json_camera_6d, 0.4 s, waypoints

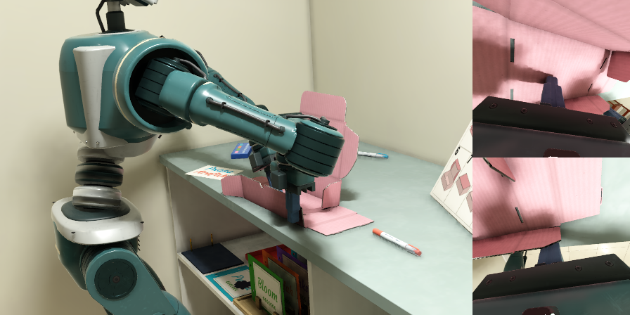R 128 133 1485, 5 95 31, 49 25 -84, 0. L 107 92 1694, 28 95 -14, 40 -25 -88, 0. Base. Camera 1338, -8 -96 -25
{"right": {"position": [0.128, 0.133, 1.485], "rotation": [0.872, -0.194, 0.449, 0.486, 0.247, -0.838], "gripper": 0.000}, "left": {"position": [0.107, 0.092, 1.694], "rotation": [0.872, -0.189, 0.452, 0.403, -0.248, -0.881], "gripper": 0.000}, "base": [0.000, 0.000, 0.000]}

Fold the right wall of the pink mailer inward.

{"right": {"position": [0.159, 0.126, 1.501], "rotation": [0.872, -0.195, 0.449, 0.486, 0.247, -0.838], "gripper": 0.000}, "left": {"position": [0.108, 0.098, 1.695], "rotation": [0.872, -0.188, 0.452, 0.404, -0.246, -0.881], "gripper": 0.000}, "base": [0.000, 0.000, 0.000]}
